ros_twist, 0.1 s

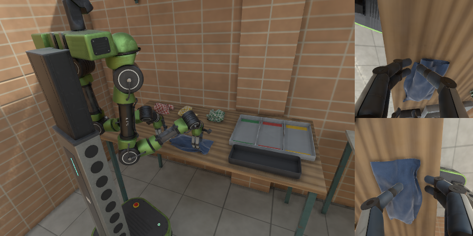R 402 -331 72, 13 4 -99, -95 -27 -14, 44, tips 0 -31 145, 12 30 147, -12 30 147. L 342 -100 69, 19 -12 -98, 94 29 14, 9, tips 0 14 145, 12 -13 147, -12 -13 147. Base. Camera -375 -928 771, 63 62 -47, 66 -74 -8

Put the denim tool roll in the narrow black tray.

right_twist: {linear: {x: 0.075, y: 0.137, z: 0.021}, angular: {x: -0.06, y: 0.20, z: 0.01}}
right_gripper: {position: 0.053}
right_thumb: {thumb_x: 0.000, thumb_y: -0.018, thumb_z: 0.000}
right_index: {index_x: 0.000, index_y: 0.020, index_z: 0.000}
right_middle: {middle_x: 0.000, middle_y: 0.020, middle_z: 0.000}
left_twist: {linear: {x: 0.051, y: 0.163, z: -0.003}, angular: {x: -0.47, y: 0.05, z: -0.03}}
left_gripper: {position: 0.020}
left_thumb: {thumb_x: 0.000, thumb_y: 0.022, thumb_z: 0.003}
left_index: {index_x: 0.000, index_y: -0.024, index_z: 0.001}
left_middle: {middle_x: 0.000, middle_y: -0.019, middle_z: 0.001}
cmd_vel: {linear: {x: 0.000, y: 0.000}, angular: {z: 0.00}}
